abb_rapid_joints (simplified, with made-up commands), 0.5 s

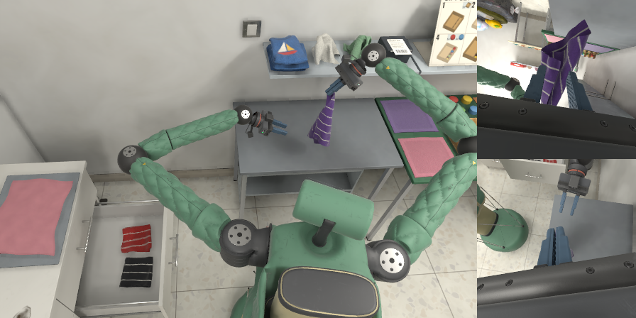R joints 111 41 -83 98 -40 80 -60, 695 -47 1176, -23 62 -75, 86 49 15, 2. L joints 91 61 -88 119 138 -36 -52, 683 104 942, 7 -92 -38, 100 7 0, 33. Torso joints 457. Base. Camera -419 222 2120, 61 5 -79, 12 -99 3
T_ROB_R: MoveAbsJ [111.5,41.2,-82.8,97.6,-39.9,79.7,-59.9], v10, fine, tool0;
T_ROB_R: g_MoveTo 1.8;
T_ROB_L: MoveAbsJ [90.5,61.2,-88.2,119.1,138.3,-36.1,-52.5], v10, fine, tool0;
T_ROB_L: g_MoveTo 32.8;
Set_torso [456.6];
Set_base [0.0,0.0,0.0];

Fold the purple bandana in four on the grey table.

T_ROB_R: MoveAbsJ [109.2,38.3,-80.2,94.2,-37.0,88.8,-70.3], v30, fine, tool0;
T_ROB_R: g_MoveTo 3.4;
T_ROB_L: MoveAbsJ [88.3,59.2,-85.4,115.9,142.0,-42.0,-57.7], v30, fine, tool0;
